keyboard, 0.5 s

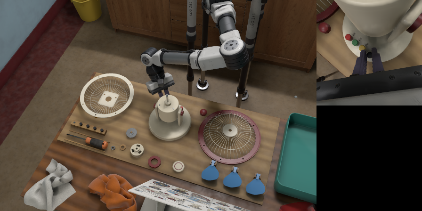R -64 1240 852, 25 85 -46, -87 0 -48, 13. Base. Camera 1297, -7 83 56, 100 8 0

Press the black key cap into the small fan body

> a1 r7 s1 k1 z15
